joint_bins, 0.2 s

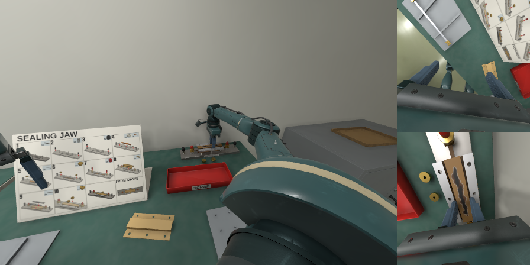R joints 69 71 -64 53 81 -91 -70, 436 -638 890, -1 -1 -100, 77 -64 0, 29. L joints 112 17 -92 80 -70 98 -116, 479 43 1088, 0 0 -100, 0 -100 0, 110. Torso joints 360. Base. Head -51 28. Camera 86 -71 1316, 55 -69 -47, -78 -63 0

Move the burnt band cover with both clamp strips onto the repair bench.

131 128 129 128 127 125 128 57 128 128 128 128 128 128 128 255 128 128 128 128 128 128
